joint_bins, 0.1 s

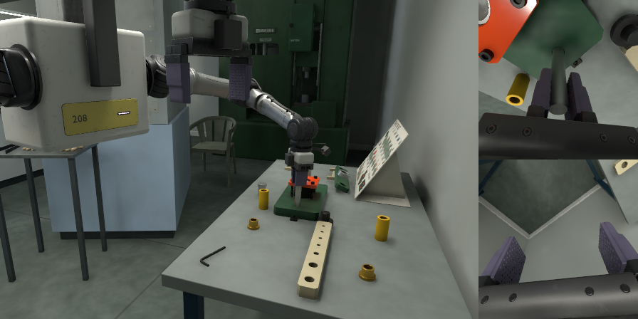R joints 107 33 -86 99 106 -100 86, 504 -125 1258, 0 0 -100, 30 96 0, 94. L joints 50 78 -70 106 77 -74 -108, 416 478 940, 0 0 -100, 69 -72 0, 20. Torso joints 411. Base. Camera 791 -517 1288, -50 82 -26, 85 52 1

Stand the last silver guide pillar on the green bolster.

128 128 128 128 128 128 128 255 128 128 128 128 128 128 128 94 128 128 128 128
